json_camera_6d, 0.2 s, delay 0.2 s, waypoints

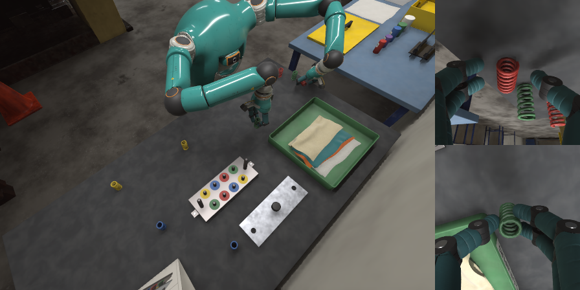R 164 -99 816, 5 51 86, -46 -75 48, 15, tips 0 -17 145, 12 14 147, -12 17 147. L 460 -335 1052, -8 7 99, -96 25 -9, 50, tips 0 34 145, 12 -33 147, -12 -34 147. Base. Camera 777, -5 -51 -86
{"right": {"position": [0.164, -0.099, 0.816], "rotation": [-0.888, 0.416, -0.197, -0.458, -0.750, 0.477], "gripper": 0.015, "thumb": [0.000, -0.017, 0.145], "index": [0.012, 0.014, 0.147], "middle": [-0.012, 0.017, 0.147]}, "left": {"position": [0.460, -0.335, 1.052], "rotation": [0.252, 0.967, -0.048, -0.965, 0.247, -0.090], "gripper": 0.050, "thumb": [0.000, 0.034, 0.145], "index": [0.012, -0.033, 0.147], "middle": [-0.012, -0.034, 0.147]}, "base": [0.000, 0.000, 0.000]}

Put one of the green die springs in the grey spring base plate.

{"right": {"position": [0.155, -0.112, 0.798], "rotation": [-0.884, 0.423, -0.201, -0.466, -0.746, 0.476], "gripper": 0.001, "thumb": [0.000, -0.010, 0.144], "index": [0.012, 0.013, 0.146], "middle": [-0.012, 0.011, 0.145]}, "left": {"position": [0.460, -0.336, 1.055], "rotation": [0.255, 0.965, -0.053, -0.964, 0.250, -0.090], "gripper": 0.039, "thumb": [0.000, 0.030, 0.146], "index": [0.012, -0.028, 0.147], "middle": [-0.012, -0.027, 0.147]}, "base": [0.000, 0.000, 0.000]}
